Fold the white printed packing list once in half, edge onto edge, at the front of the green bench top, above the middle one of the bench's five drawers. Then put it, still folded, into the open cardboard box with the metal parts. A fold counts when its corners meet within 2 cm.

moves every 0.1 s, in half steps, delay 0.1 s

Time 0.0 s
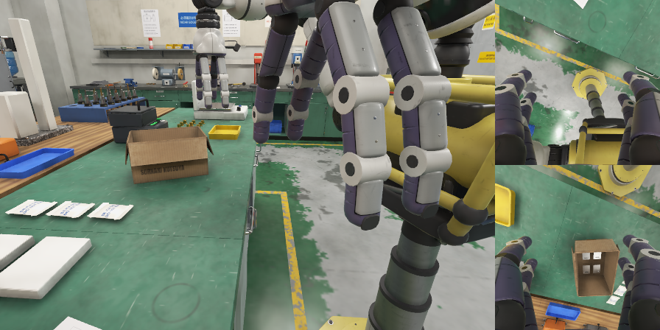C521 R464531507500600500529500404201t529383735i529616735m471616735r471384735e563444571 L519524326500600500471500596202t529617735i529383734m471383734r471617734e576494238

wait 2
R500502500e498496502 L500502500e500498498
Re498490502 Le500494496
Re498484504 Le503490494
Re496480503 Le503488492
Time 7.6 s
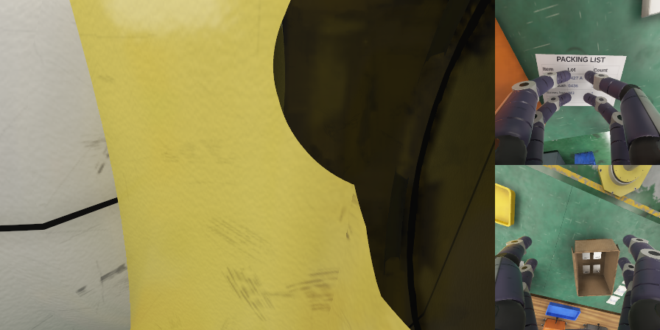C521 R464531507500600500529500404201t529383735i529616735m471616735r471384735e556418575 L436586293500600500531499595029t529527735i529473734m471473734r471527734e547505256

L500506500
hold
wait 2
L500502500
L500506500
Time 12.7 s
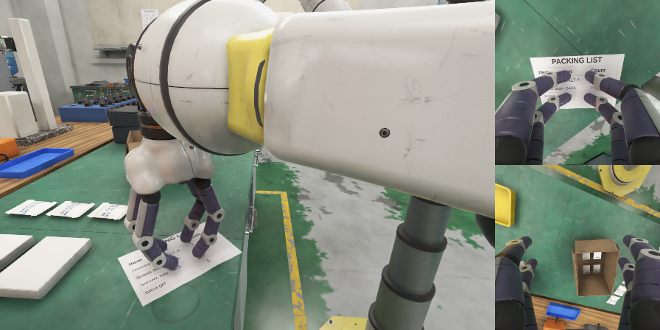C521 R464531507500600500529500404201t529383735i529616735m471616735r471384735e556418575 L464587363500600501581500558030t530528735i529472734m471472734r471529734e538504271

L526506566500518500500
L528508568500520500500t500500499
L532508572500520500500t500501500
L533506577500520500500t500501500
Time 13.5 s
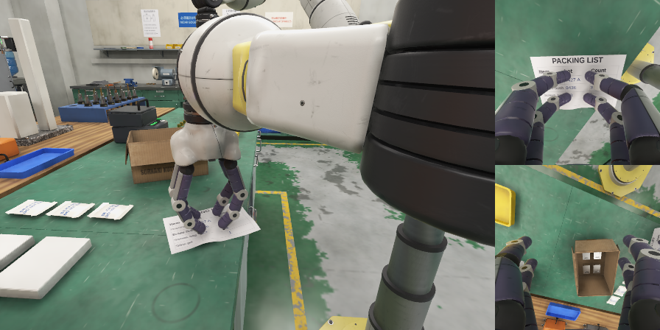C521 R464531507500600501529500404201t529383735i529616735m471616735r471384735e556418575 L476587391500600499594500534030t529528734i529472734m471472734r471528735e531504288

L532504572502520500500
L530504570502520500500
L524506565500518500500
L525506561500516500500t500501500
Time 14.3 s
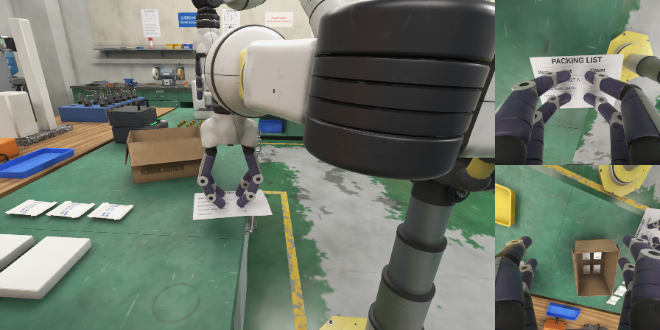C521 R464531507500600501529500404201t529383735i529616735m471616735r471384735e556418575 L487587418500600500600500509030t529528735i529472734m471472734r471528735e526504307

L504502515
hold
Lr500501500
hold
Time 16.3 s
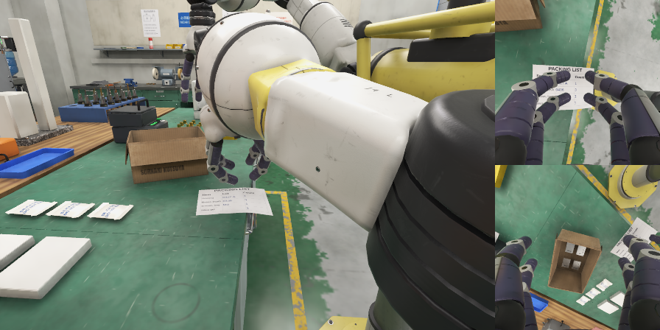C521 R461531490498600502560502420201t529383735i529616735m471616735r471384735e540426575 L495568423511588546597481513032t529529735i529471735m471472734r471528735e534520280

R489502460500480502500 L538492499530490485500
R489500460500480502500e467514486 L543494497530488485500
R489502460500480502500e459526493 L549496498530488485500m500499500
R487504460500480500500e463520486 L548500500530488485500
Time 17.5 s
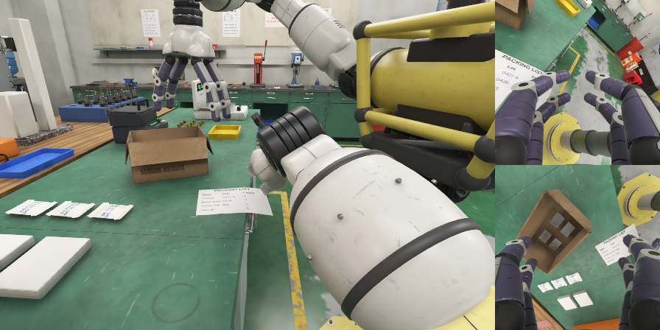C521 R453534463496600503590505456201t529383735i529616735m471616735r471384735e519432560 L524566422507543590580443521033t529530735i529471735m471471734r471529735e569562246

R482508451500480502500e463520471 L533522492524482483500
R480510447500480504500e464516465 L529522489524482483500
R479512439500480504500e456528466 L528526487524480483500i500499500m500499500r500501500
R473520436499480506500e456528460 L522528487524480483500
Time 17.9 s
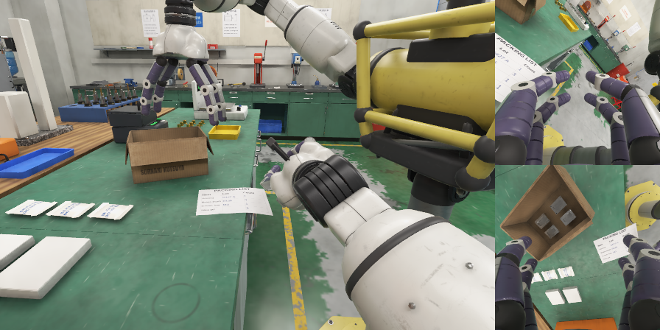C521 R449535453494600502595506471201t529383735i529616735m471616735r471384735e511436553 L530569421498527596569431521034t529530735i529470735m471471734r471530735e587575239

R471526440500482504500e465518455 L519526490522480483500
R475526441500482504500e472510452 L520526488520478482500
R475524441499482506500e475508457 L517526490520478484500
R476528447499480506500 L513526490518478484500
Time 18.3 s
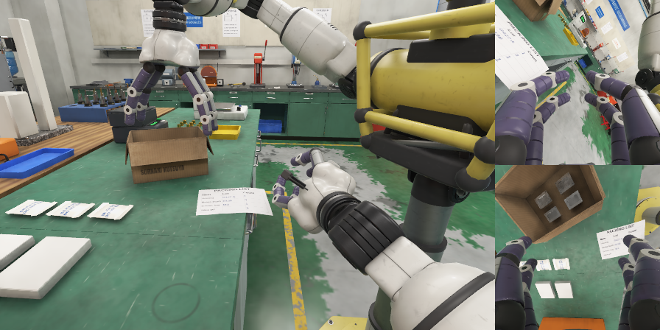C521 R443540440492600502599508485201t529383735i529616735m471616735r471384735e502441542 L534574418485512598556419519035t529530735i529469735m471470734r471531735e605585235

R477530453497480506500 L509526489516478484500
R479530459497482506500e474528481 L505524489516478484500
R484530466497484506500e469540488 L507524493516478484500t500501500m500499500
R489528478499486506500e478534497 L505520493514480488500e566544518
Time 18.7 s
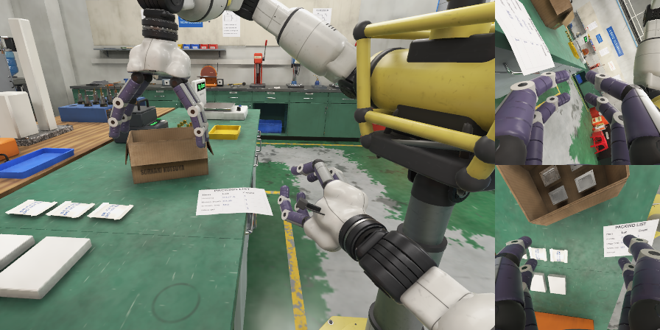C521 R438546429489599501599511500201t529383735i529616735m471616735r471384735e496444534 L535579416470502595543411516035t529530735i529469735m471470734r471531735e619590234

R493524487500488504500 L505516495511484489500e571552529
R497520494498490504500 L503512494509486489500e580562542
R498520496498492502500 L500514496507486489500e590570555
R500524500 L500516496507484489500e597574566
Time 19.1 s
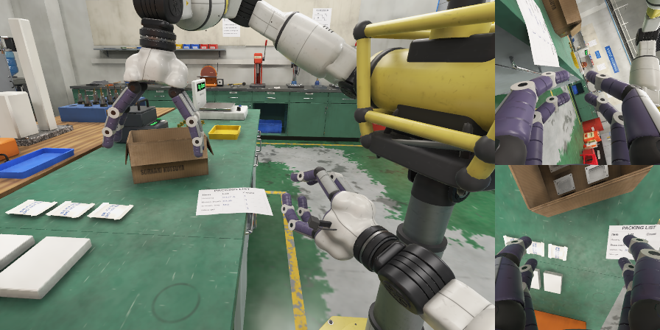C521 R436551425486599499599514509201t529383735i529616735m471616735r471384735e493449533 L536582414458497591533406512036t529531735i529469735m471469734r471531735e634600239

R498524500 L497516494509482491500
R500528500 L497516494509480489500
R500534500 L497516496510480487500
R502538500 L497514496510478487500
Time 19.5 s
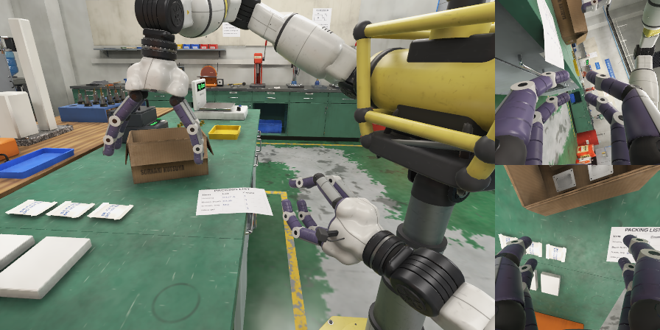C521 R436556425486599499598514511201t529383735i529616735m471616735r471384735e492452533 L535585413448496586524403510036t529531735i529469735m471469734r471531735e652613252

R500540500e490516499 L494516497510476487500t500501500i500499500r500501500
R500540500e490520499 L494514499510476487500
R498542500e490518497 L492514499508476487500
R500540500e490516497 L492512497508478487500
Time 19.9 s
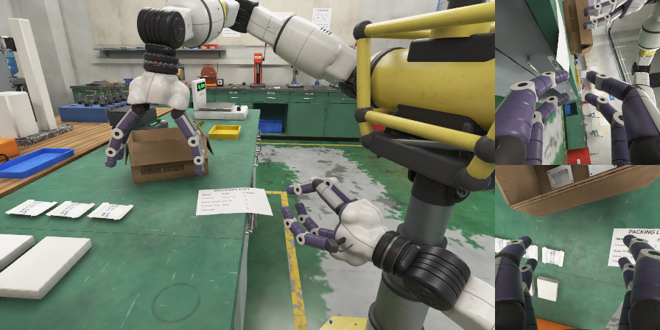C521 R436565425486599499598514511201t529383735i529616735m471616735r471384735e490455533 L533588411436495577514401505037t529531735i529469735m471469734r471531735e674624274

R500538498e490514497 L494510499508478487500
R498536500e492514497 L492508501506478487500
R500534502e494514497 L492508501505480489500e579510649
R500522502e496510500 L492504499503486492500e555502609
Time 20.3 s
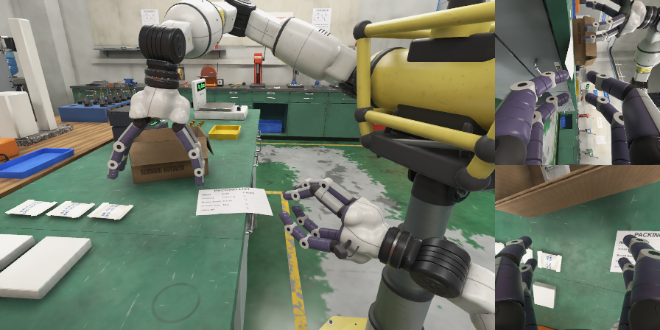C521 R436573425486599499598514511201t529383735i529616735m471616735r471384735e488458532 L531590410426498567504400502038t529532735i529468735m471469734r471531735e691628299

Re498504500 L498502500e529498560
R500500498 Le511500526
hold
R500500500
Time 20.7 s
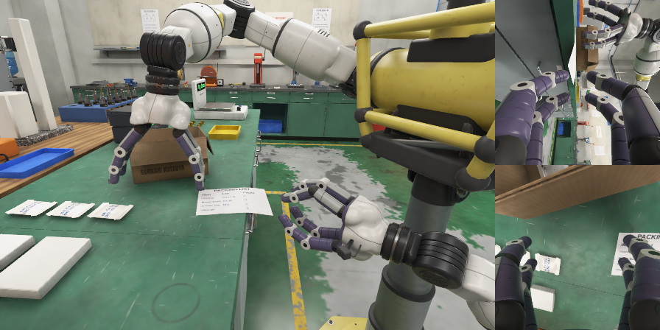C521 R436576425486599499598514511201t529383735i529616735m471616735r471384735e487459532 L530591410422500563500400500038t529532735i529468735m471469734r471532735e698629313

hold
L498502500
R500502500 L494510501
R500504500 L488516501e499502512
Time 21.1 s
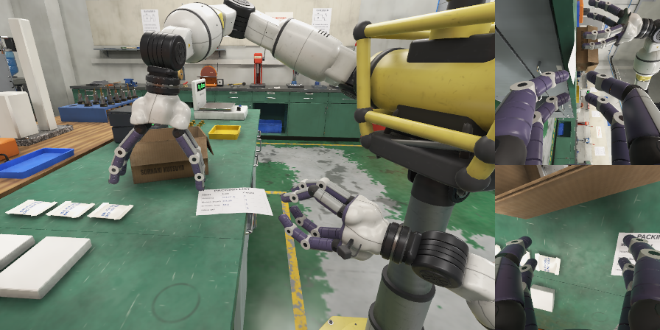C521 R436576425486599499598514511201t529383735i529616735m471616735r471384735e488459532 L530591410422500562500400500038t529532735i529468735m471469734r471532735e698629313

R500506500 L484516502
R500508500 L481510504
R500510498 L475506503e481510524
R500512498 L471504505500500498500e477512527
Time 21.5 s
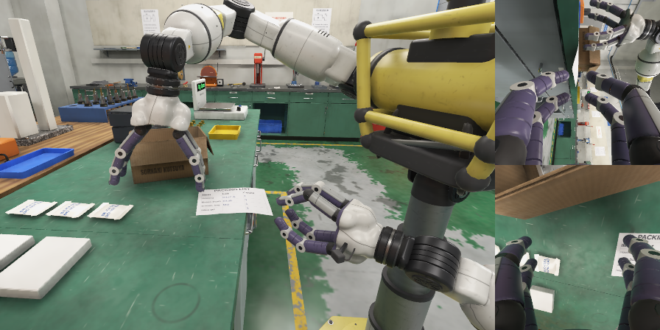C521 R436577425486599499598514511201t529383735i529616735m471616735r471384735e487460532 L527594411422500562501400500038t529532735i529468735m471469734r471532735e696630315

R500512500 L467500506e469512522
R500514500e496510503 L465500504e466512518
R502514502e496512503 L461500505e463514520
R502514502e498508504 L463502506e463514520
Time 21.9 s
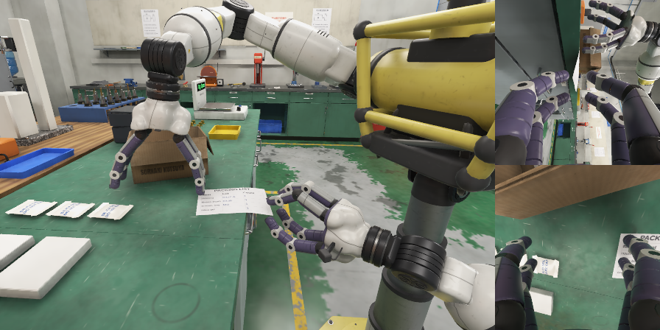C521 R436580425486599499598514511201t529383735i529616735m471616735r471384735e486461531 L520594412422500563500400500038t529532735i529468735m471469734r471532735e690632319

R500510500e498506502 L463498506e463512520
R500508498e498506500 L467500504e468510516
R500506500 L471498505e472508515
R500506500 L480502502e482504512
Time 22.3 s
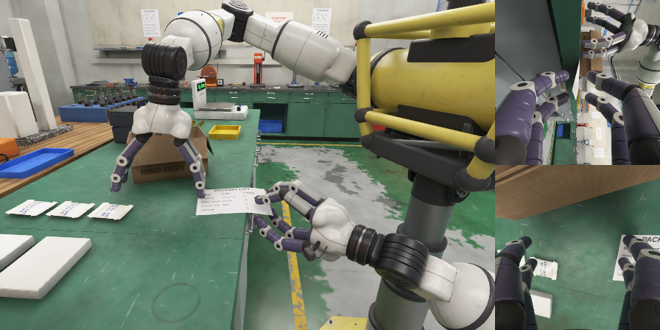C521 R436582425486599499598514511201t529383735i529616735m471616735r471384735e486463531 L512594413422500563500400500038t529532735i529468735m471469734r471532735e681635322

L488500501e491502509
R500500500 Le499500506
hold
L502498500
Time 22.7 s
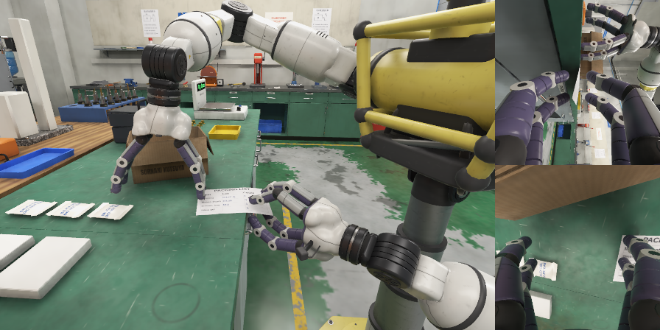C521 R436583425486599499598514511201t529383735i529616735m471616735r471384735e486463531 L509594413422500563500400500038t529532735i529468735m471469734r471532735e678636323

hold
hold
R498502500
hold
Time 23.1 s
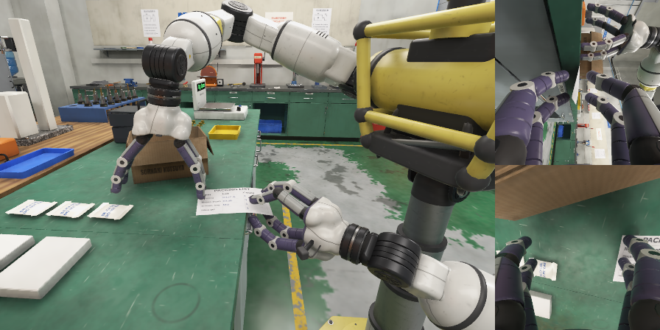C521 R436583425486599499598514511201t529383735i529616735m471616735r471384735e486463531 L509594413422500562500400500038t529532735i529468735m471469734r471532735e679636323

R498504500
R500504500
R500504500
hold
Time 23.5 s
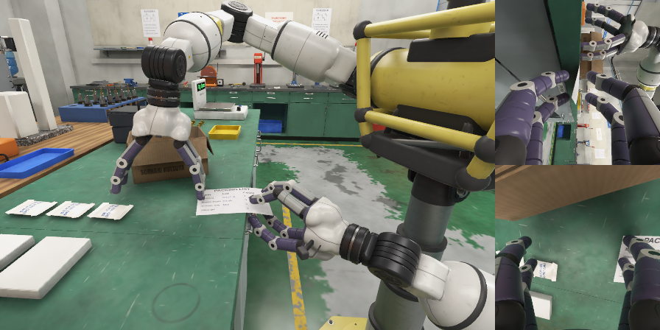C521 R435584425486599499598514511201t529383735i529616735m471616735r471384735e485463531 L510594413422500562500400500038t529532735i529468735m471469734r471532735e679636324

hold
Lt500497500i500503500m500502500r500497500
L500498500t500489500i500511500m500511500r500488500
Lt500488500i500512500m500512500r500488500
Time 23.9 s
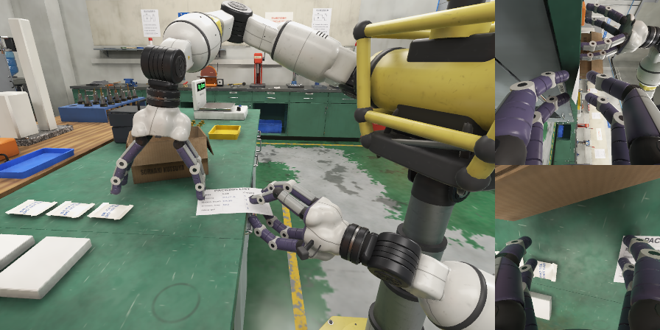C521 R436584425487599499599513511201t529383735i529617735m471616735r471384735e485463531 L510594413422500562500400500037t529531735i529469735m471469734r471531735e679636324

Lt500498499i500504499m500503499r500496499
Rm500501500 Lt500493497i500511496m500510496r500489496
Ri500501500 Lt500497499i500503499m500503499r500496499
Lt500492499i500509498m500509498r500490498
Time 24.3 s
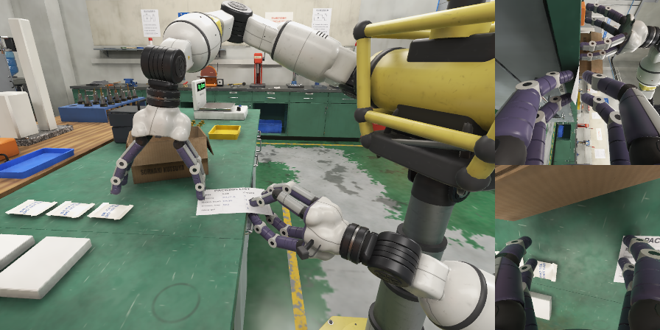C521 R436584425487599499599513511201t529383735i529617735m471617735r471384735e485463531 L509594413422500562500400500018t529522734i529479734m471479733r471521734e679636324

Lt500499502i500500502m500500502r500499502
Lt500498502i500501502m500501502r500498502
Rm500499500 Lt500498501i500501502m500500502r500499502
Ri500499500 Lt500495500i500504500m500503501r500496500
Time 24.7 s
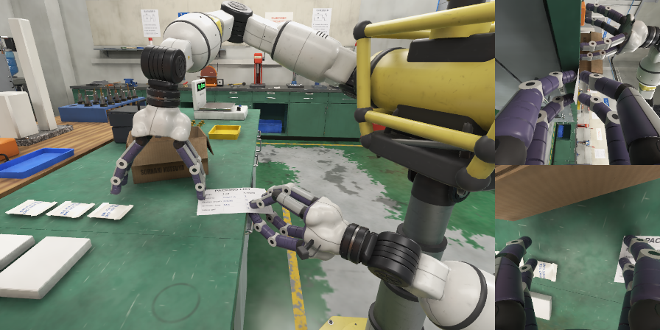C521 R436584425487599499599513511201t529383735i529618735m471618735r471384735e485463531 L510594413422500562500400500007t529517734i529484734m471483734r471515734e679636324

Lt500495500i500505500m500505500r500494500
Lt500495500i500505500m500505500r500495500
Lt500495500i500505500m500505500r500495500
Lt500494499i500506499m500507499r500494499
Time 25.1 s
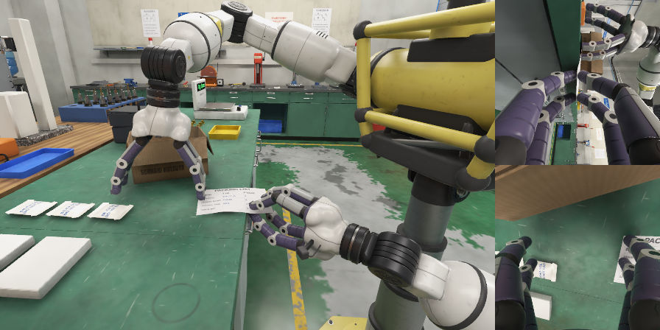C521 R436584425487599499599513511201t529383735i529617734m471617734r471384735e485463531 L510594413422500562500400500000t529512735i529487735m471486735r471511735e679636324

Ri500499500 Lt500498499i500502499m500508499
Lt500493497i500508496m500508496r500491496
Lt500487494i500517493m500517492r500483492
Lt500482492i500524489m500524488r500475488
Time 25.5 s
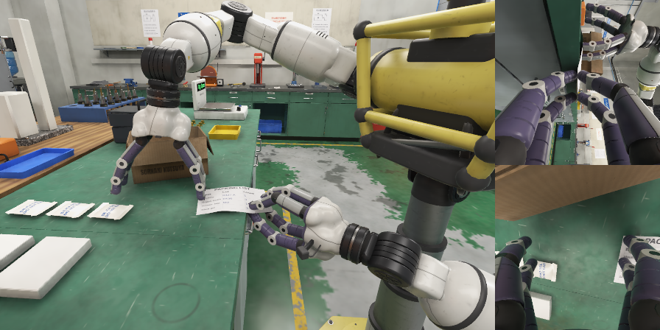C521 R436584425487599499599513511201t529383735i529617734m471617734r471384735e485463531 L510594413422500562500400500000t529512736i529487736m471487737r471511737e679636324

Lt500481492i500526489m500526488r500474488
hold
hold
Li500526488
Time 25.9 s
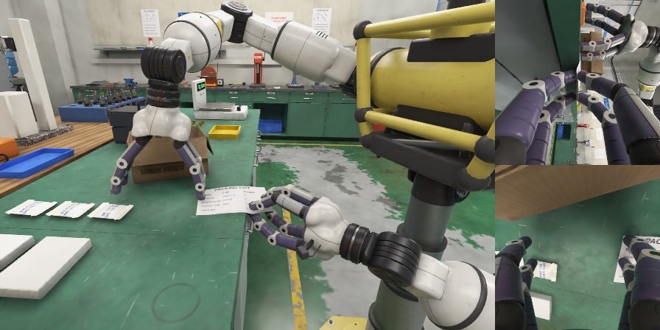C521 R436584425487599499599513511201t529383735i529617734m471617734r471384735e485463531 L510594413422500562500400500000t529511736i529487736m471486736r471510736e679636324

Ri500500501m500499500
L500498500
R500502498 L498494500500500496500
L498488500501500492500
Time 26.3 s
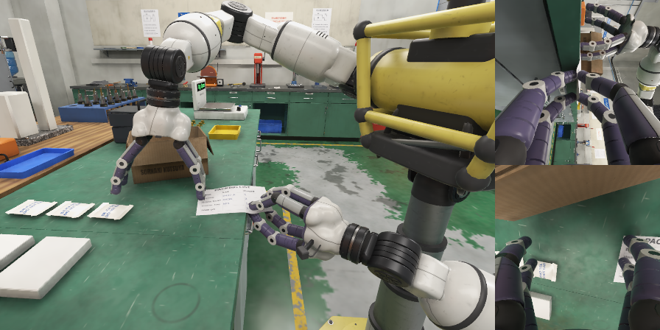C521 R436584425487599499599513511201t529383735i529617735m471616734r471384735e485463531 L510594413422500562500400500000t529511736i529487736m471486736r471510736e679636324

R500504500m500501500 L498486502502500486500
Ri500499500 L498484502502500482500
L496480500501500476500
L496478500501500472500r500475488
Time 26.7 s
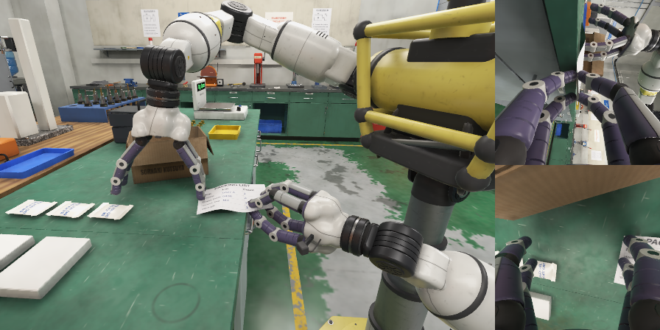C521 R436584425487599499599513511201t529383735i529617735m471617734r471384735e485463531 L509591413422506563491400498000t529511736i529487736m471486736r471510736e678636333

R500502500500500504500 L494474499502498470500
L492474501502500468500
Ri500499500 L490474501502500466500
L490474501502500464500
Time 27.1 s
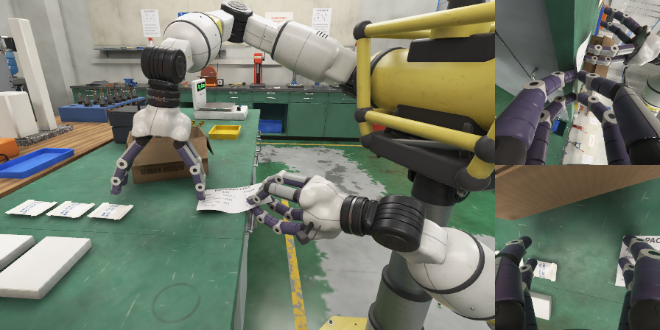C521 R436584425487599499598513511201t529383735i529617735m471617734r471384735e485463531 L509587413425521563471405496000t529511736i529487736m471486736r471510736e668636350

L488474501502500464500e382500530
L486476500502500466500e368502490
L484478500502502466500e362498473
L482478500502502466500e356490471
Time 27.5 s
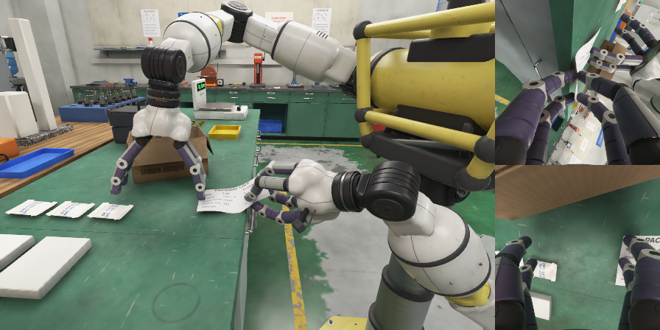C521 R436584425487599499598513511201t529383735i529617734m471617734r471384735e485463531 L507583413431536563448415493000t530511736i529487736m471486736r471510736e647636357

L480478500502502466500e355484466
L478480497502502466500e359476465
L476480497502502466500e365468466
L476482497502502464500e371462464
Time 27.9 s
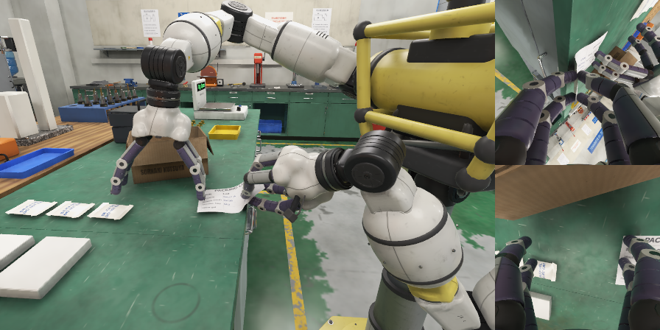C521 R436584425487599499599513511201t529383735i529617734m471617734r471384735e485463531 L504579413442550564429430491000t530511736i529487736m471486736r471510736e620633351

L476484497502502466500e382460463
L476482497502502466500e392458463
Ri500499501 L474486495502502466500e400454464
L475488493504502466500e410456463
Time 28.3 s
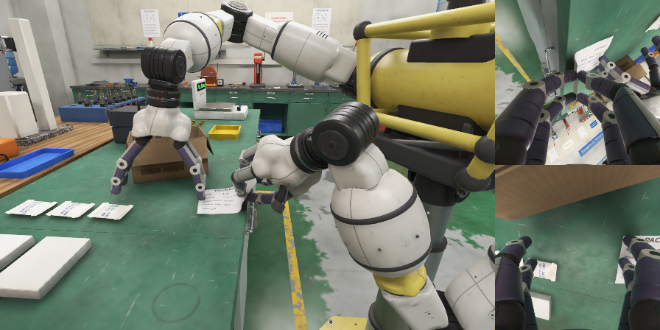C521 R436584425487599499598513511201t529383735i529617734m471617734r471384735e485463531 L500576412456561566414450489000t530511736i529487736m471486736r471510736e596626344

Rm500499501 L474490495504502468500e420456462
L474490497504500468500e426456463
L474492497504500470500e436456462
Rm500499500 L478494495503500472500e448462462
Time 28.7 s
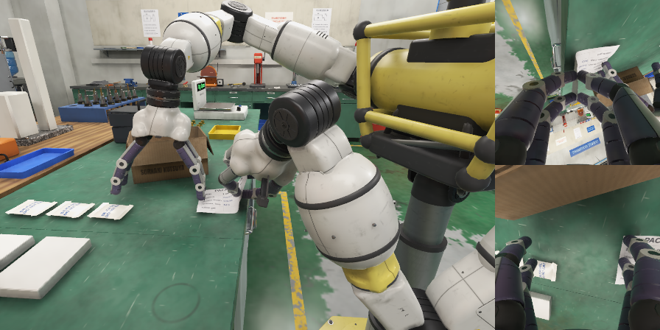C521 R436584425487599499599513511201t529383735i529617735m471617735r471384735e485463531 L495574412473568568404473489000t530511736i529487736m471486736r471510736e579616337

L480496496503500478500e459468469
Ri500499500 L484498498502500482500e470478478
L492500499
hold
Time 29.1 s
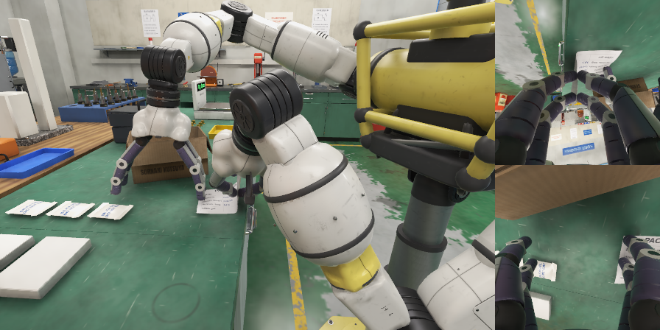C521 R436584425487599499599513511201t529383735i529617735m471616735r471384735e485463531 L492573411486571569401491489000t530511736i529487736m471486736r471510736e569609331

hold
hold
hold
hold
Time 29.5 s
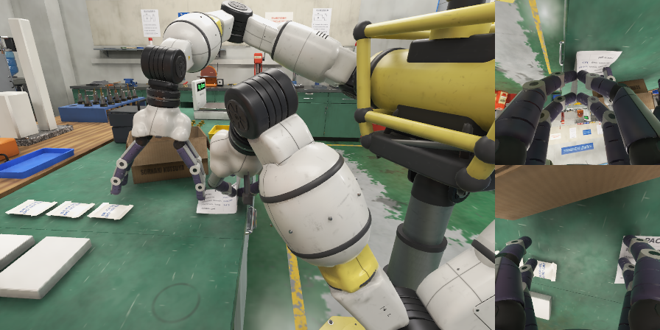C521 R436584425487599499599513511201t529383735i529617734m471617735r471384735e485463531 L491573411486571569401491489000t530511736i529487736m471486736r471510736e569609330

hold
hold
hold
hold
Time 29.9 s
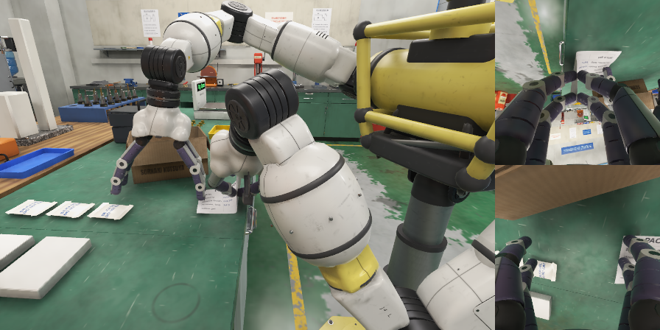C521 R436584425487599499599513511201t529383735i529617734m471617735r471384735e485463531 L491573411486571569401491489000t530511736i529487736m471486736r471510736e569609330

hold
hold
hold
hold
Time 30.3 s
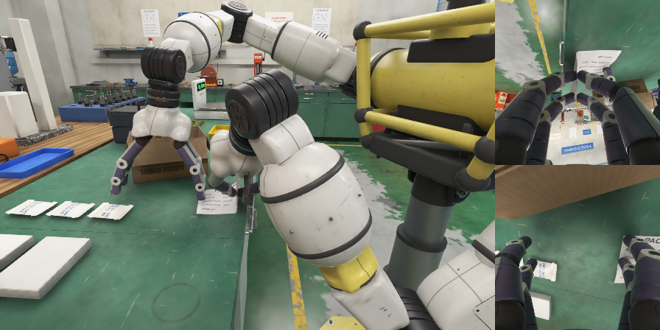C521 R436584425487599499599513511201t529383735i529617734m471617735r471384735e485463531 L491573411486571569401491489000t530511736i529487736m471486736r471510736e569609330

Rm500501500
hold
hold
hold
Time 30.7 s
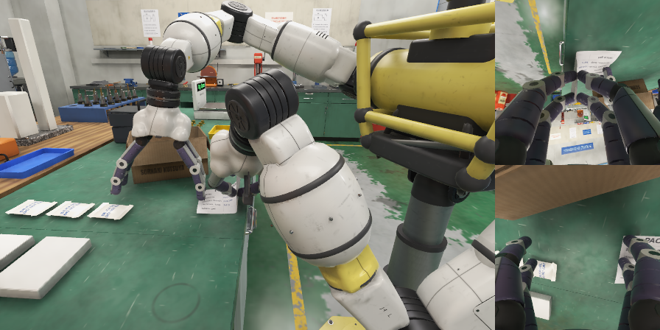C521 R436584425487599499599513511201t529383735i529617734m471617735r471384735e485463531 L491573411486571569401491489000t530511736i529487736m471486736r471510736e569609330

hold
hold
Rm500499500
hold
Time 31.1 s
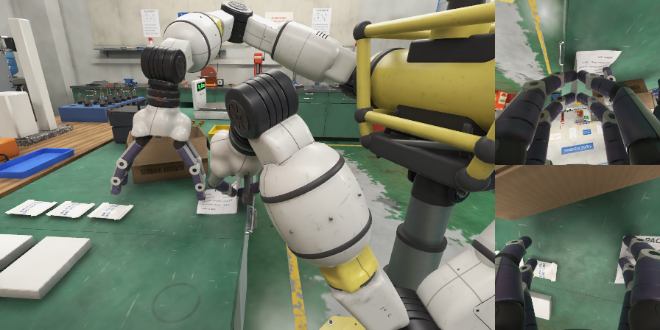C521 R436584425487599499599513511201t529383735i529617734m471617735r471384735e485463531 L491573411486571569401491489000t530511736i529487736m471486736r471510736e569609330

hold
hold
hold
Rm500501500
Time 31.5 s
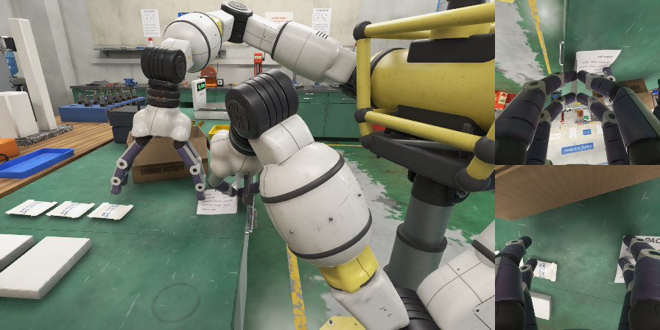C521 R436584425487599499599513511201t529383735i529617734m471617735r471384735e485463531 L491573411486571569401491489000t530511736i529487736m471486736r471510736e569609330

Rm500501500
hold
hold
Rm500499500
